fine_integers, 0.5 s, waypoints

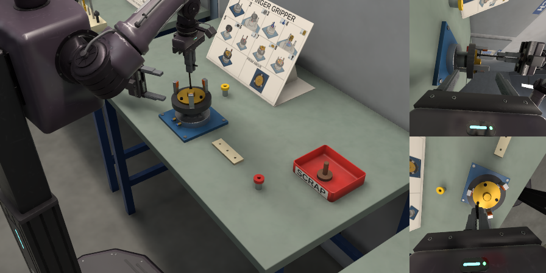R 489 -18 184, 0 0 -100, -96 -27 0, 4. L 426 69 107, 34 -94 0, 0 0 100, 86. Base. Camera -347 -1036 963, 51 59 -63, 73 -68 -4
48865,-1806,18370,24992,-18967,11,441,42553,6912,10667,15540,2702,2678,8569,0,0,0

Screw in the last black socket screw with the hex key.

48433,-1681,18296,11498,-29251,-20,0,42541,6906,10681,15548,2697,2681,8569,3,0,-2
